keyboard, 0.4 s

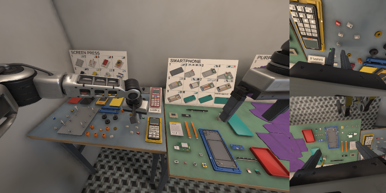R 269 193 171, 0 100 0, -100 0 -3, 110. L -36 394 347, 5 97 24, -98 0 21, 19. Base. Camera 443, 0 60 80, 100 0 0

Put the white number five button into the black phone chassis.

L> a1 f9 e29
